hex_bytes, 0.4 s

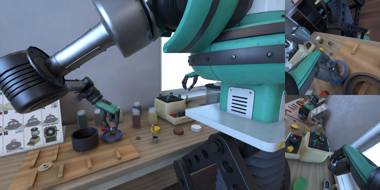R 305 193 941, -26 96 2, -96 -26 6, 10, tips 15 35 124, 21 59 125, 4 60 125, -12 60 122, -27 62 109. L -146 289 568, 0 100 0, -100 0 2, 3, tips 13 -34 124, 17 -58 125, 7 -45 63, -10 -43 56, -22 -42 51. Base. Camera 343, -1 24 97, 100 3 0

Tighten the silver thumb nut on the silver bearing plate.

800800800800800800E5E8008008008008008008008008008008008008008008008067FF803800800800F237FF84F8117F67A7811801801805803804812800800800800800800
